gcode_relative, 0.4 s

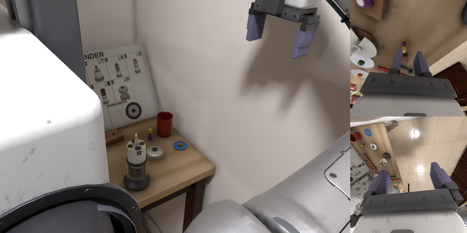R 527 39 508, 0 0 -100, 0 -100 0, 94. L 215 420 102, 0 0 -100, 31 -95 0, 29. Base. Camera 29 -279 692, 53 65 -55, 79 -61 5

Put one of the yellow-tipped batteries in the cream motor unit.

T2 G91 G1 X-6.5 Y6.0 Z-23.4 A-0.1 B0.0 C-1.7 S29.3
